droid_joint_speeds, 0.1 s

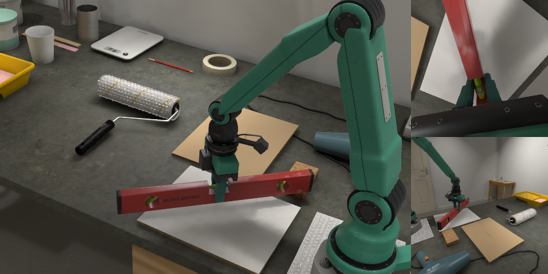R joints -39 14 130 36 133, 259 212 66, 0 0 -100, -100 6 0, 22. Camera -661 573 891, 78 -27 -57, -29 -95 5

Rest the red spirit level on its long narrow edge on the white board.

[-0.01, 0.15, 0.10, -0.25, 0.06, 1.00]
